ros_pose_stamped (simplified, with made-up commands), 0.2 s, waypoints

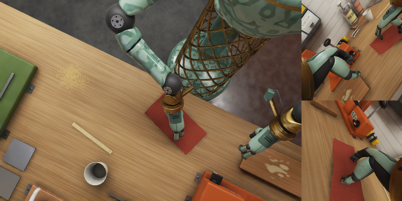R 416 -29 14, 2 1 -100, 83 56 2, 60, tips 10 3 105, 18 76 106, 4 76 105. L 382 169 124, 5 -2 -100, -97 23 -6, 31, tips 13 -18 104, 18 -61 105, 3 -61 105. Camera 478 -83 936, -10 -6 -99, -44 90 -1
right_pose: {position: {x: 0.4163, y: -0.0285, z: 0.0136}, orientation: {x: 0.471, y: 0.882, z: 0.010, w: 0.007}}
right_gripper: {position: 0.0599}
right_thumb: {thumb_x: 0.0102, thumb_y: 0.0033, thumb_z: 0.1046}
right_index: {index_x: 0.0177, index_y: 0.0755, index_z: 0.1055}
right_middle: {middle_x: 0.0042, middle_y: 0.0760, middle_z: 0.1054}
left_pose: {position: {x: 0.3819, y: 0.1692, z: 0.1239}, orientation: {x: -0.618, y: 0.785, z: -0.024, w: 0.016}}
left_gripper: {position: 0.0308}
left_thumb: {thumb_x: 0.0128, thumb_y: -0.0177, thumb_z: 0.1044}
left_index: {index_x: 0.0180, index_y: -0.0610, index_z: 0.1052}
left_middle: {middle_x: 0.0035, middle_y: -0.0612, middle_z: 0.1050}

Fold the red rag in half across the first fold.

right_pose: {position: {x: 0.4142, y: -0.0312, z: 0.0105}, orientation: {x: 0.547, y: 0.837, z: 0.008, w: 0.008}}
right_gripper: {position: 0.0492}
right_thumb: {thumb_x: 0.0132, thumb_y: 0.0123, thumb_z: 0.1046}
right_index: {index_x: 0.0177, index_y: 0.0695, index_z: 0.1055}
right_middle: {middle_x: 0.0032, middle_y: 0.0720, middle_z: 0.1049}
left_pose: {position: {x: 0.3821, y: 0.1693, z: 0.1236}, orientation: {x: -0.618, y: 0.785, z: -0.024, w: 0.016}}
left_gripper: {position: 0.0311}
left_thumb: {thumb_x: 0.0127, thumb_y: -0.0170, thumb_z: 0.1036}
left_index: {index_x: 0.0181, index_y: -0.0612, index_z: 0.1047}
left_middle: {middle_x: 0.0035, middle_y: -0.0619, middle_z: 0.1051}
